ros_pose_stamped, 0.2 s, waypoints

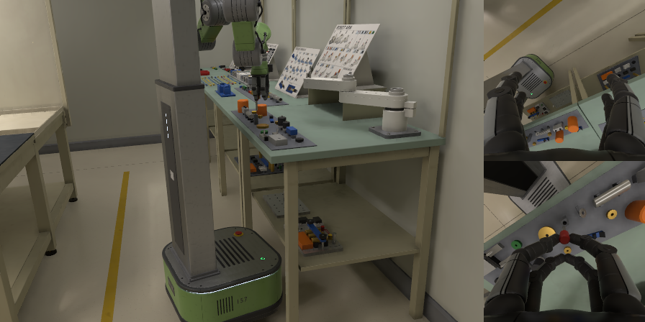R 246 50 904, 0 0 -100, 65 76 0, 10, tips 19 -13 146, 18 14 146, -18 6 145, -18 -5 146. L 21 539 989, 0 0 -100, 68 73 0, 126, tips 18 74 147, 18 -74 147, -18 -74 147, -18 74 147. Base. Camera -547 -1557 1196, 38 88 -30, 91 -41 -4
right_pose: {position: {x: 0.2457, y: 0.0502, z: 0.9038}, orientation: {x: -0.345, y: -0.939, z: -0.001, w: 0.001}}
right_gripper: {position: 0.0100}
right_thumb: {thumb_x: 0.0185, thumb_y: -0.0125, thumb_z: 0.1462}
right_index: {index_x: 0.0184, index_y: 0.0135, index_z: 0.1464}
right_middle: {middle_x: -0.0184, middle_y: 0.0058, middle_z: 0.1455}
right_ring: {ring_x: -0.0184, ring_y: -0.0050, ring_z: 0.1456}
left_pose: {position: {x: 0.0213, y: 0.5392, z: 0.9889}, orientation: {x: 0.368, y: 0.930, z: -0.001, w: 0.002}}
left_gripper: {position: 0.1261}
left_thumb: {thumb_x: 0.0184, thumb_y: 0.0740, thumb_z: 0.1466}
left_index: {index_x: 0.0184, index_y: -0.0741, index_z: 0.1465}
left_middle: {middle_x: -0.0184, middle_y: -0.0741, middle_z: 0.1465}
left_ring: {ring_x: -0.0184, ring_y: 0.0740, ring_z: 0.1466}
base: {forward: 0.0000, left: 0.0000, turn_left: 0.000}

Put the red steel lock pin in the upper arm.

right_pose: {position: {x: 0.2687, y: 0.0207, z: 0.9086}, orientation: {x: -0.357, y: -0.934, z: 0.000, w: 0.001}}
right_gripper: {position: 0.0000}
right_thumb: {thumb_x: 0.0185, thumb_y: -0.0011, thumb_z: 0.1414}
right_index: {index_x: 0.0184, index_y: -0.0044, index_z: 0.1384}
right_middle: {middle_x: -0.0184, middle_y: -0.0101, middle_z: 0.1376}
right_ring: {ring_x: -0.0184, ring_y: 0.0110, ring_z: 0.1376}
left_pose: {position: {x: 0.0212, y: 0.5392, z: 0.9889}, orientation: {x: 0.368, y: 0.930, z: -0.001, w: 0.002}}
base: {forward: -0.0001, left: 0.0001, turn_left: 0.000}
